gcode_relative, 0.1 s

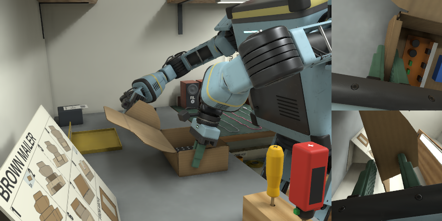R 481 -216 966, 15 99 0, -52 8 85, 36. L 379 32 861, 30 -4 -95, -14 -99 0, 9. Base. Camera 753 798 1230, -34 -91 -24, -93 36 -3

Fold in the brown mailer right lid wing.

T1 G91 G1 X0.4 Y-0.8 Z-0.6 A0.0 B0.0 C0.0 S51.5
T2 G91 G1 X0.0 Y0.0 Z0.0 A0.0 B0.0 C0.0 S0.4
